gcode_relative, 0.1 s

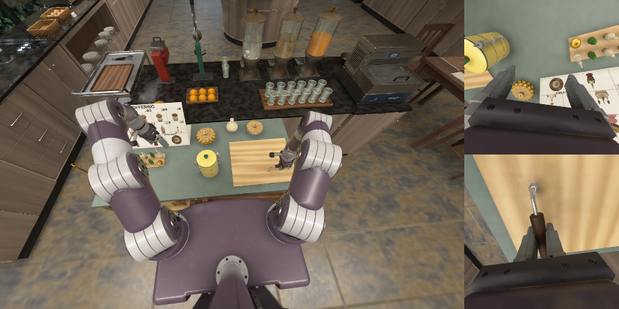R 412 -358 62, 0 0 -100, 100 0 0, 20. L 523 340 255, 0 -18 -98, 46 87 -16, 94. Base. Camera 11 -7 942, 51 -5 -86, -10 -100 0

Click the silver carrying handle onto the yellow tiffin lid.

T1 G91 G1 X0.0 Y0.0 Z2.0 A0.0 B0.0 C0.0 S10.4
